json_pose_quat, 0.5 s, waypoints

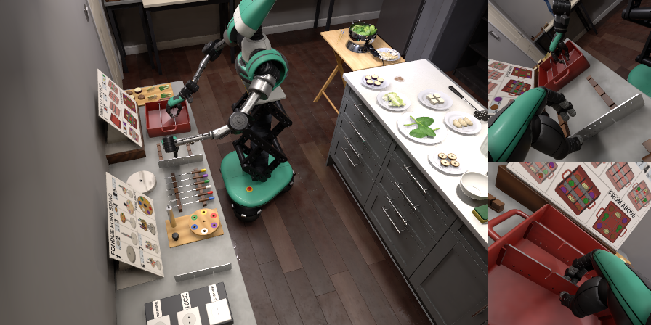R 491 -94 44, 13 0 -99, 99 -10 13, 11, tips 15 34 124, 24 59 124, 6 61 125, -10 42 57, -22 41 52. L 530 298 123, -1 -12 -99, 5 99 -12, 32, tips 15 -23 125, 23 -70 125, 6 -70 125, -10 -40 66, -22 -39 60. Base. Camera 539 1614 1435, -18 -65 -74, -96 27 0
{"right": {"position": [0.491, -0.094, 0.044], "rotation": [0.043, 0.739, 0.670, 0.047], "gripper": 0.011, "thumb": [0.015, 0.034, 0.124], "index": [0.024, 0.059, 0.124], "middle": [0.006, 0.061, 0.125], "ring": [-0.010, 0.042, 0.057], "little": [-0.022, 0.041, 0.052]}, "left": {"position": [0.530, 0.298, 0.123], "rotation": [0.002, -0.023, -0.998, 0.060], "gripper": 0.032, "thumb": [0.015, -0.023, 0.125], "index": [0.023, -0.070, 0.125], "middle": [0.006, -0.070, 0.125], "ring": [-0.010, -0.040, 0.066], "little": [-0.022, -0.039, 0.060]}, "base": [0.000, 0.000, 0.000]}

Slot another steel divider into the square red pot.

{"right": {"position": [0.491, -0.094, 0.067], "gripper": 0.020, "thumb": [0.015, 0.030, 0.125], "index": [0.024, 0.064, 0.125], "middle": [0.006, 0.064, 0.125], "ring": [-0.010, 0.040, 0.065], "little": [-0.022, 0.040, 0.058]}, "left": {"gripper": 0.031, "thumb": [0.015, -0.024, 0.124], "index": [0.023, -0.069, 0.125], "middle": [0.006, -0.069, 0.125], "little": [-0.021, -0.039, 0.059]}}
